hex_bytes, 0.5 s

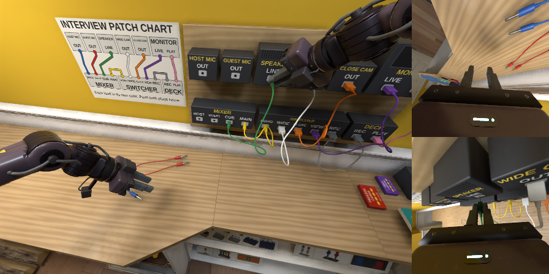R 192 232 460, -39 70 60, 81 57 -14, 11. L -190 517 309, 60 79 15, -41 14 90, 31. Base. Head -2 44. Camera 655, 0 70 72, 100 0 0

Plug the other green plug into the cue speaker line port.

83A7FD827800800800FFF800800800800800800B8F800800800800800
